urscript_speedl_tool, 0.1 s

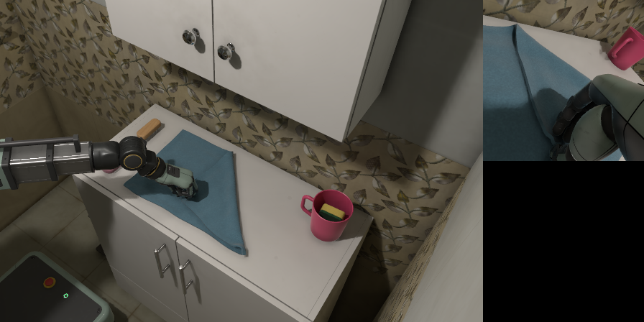R -150 1078 803, 4 100 0, 100 -4 5, 10, tips 15 34 124, 23 59 125, 6 58 125, -10 40 67. Camera 1098, 2 76 65, 100 -2 0

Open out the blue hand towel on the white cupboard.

speedl(in_tool([0.000, 0.000, 0.000, 0.00, 0.00, 0.00]), a=5)
rq_move(245)
set_thumb([0.000, 0.012, 0.000])
set_index([-0.001, -0.020, 0.008])
set_middle([0.000, -0.013, 0.000])
set_ring([0.000, 0.000, 0.000])
